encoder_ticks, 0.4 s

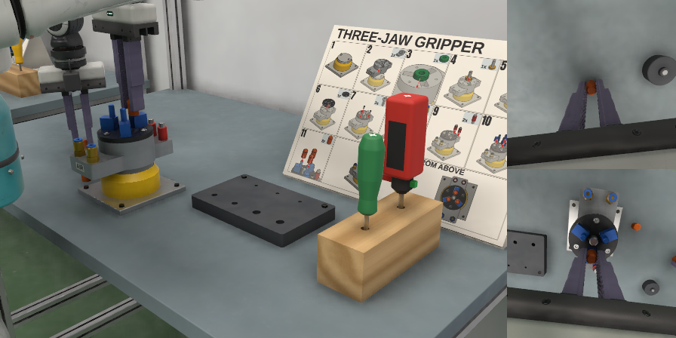R joints 98 -2 -86 93 98 -94 81, 349 87 164, -1 -1 -100, -24 97 0, 17. L joints 64 85 -80 131 77 -79 -60, 313 352 25, 2 1 -100, 96 -28 1, 17. Torso joints 385. Base. Camera 53 -853 414, 46 81 -37, 86 -50 -3
3158,2028,1070,3103,3164,982,2969,17,2775,3020,1138,3534,2923,1150,1367,17,385,0,0,2048

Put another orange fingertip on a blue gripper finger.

3160,2028,1072,3102,3166,980,2969,0,2775,3020,1138,3534,2922,1151,1367,0,385,0,0,2048
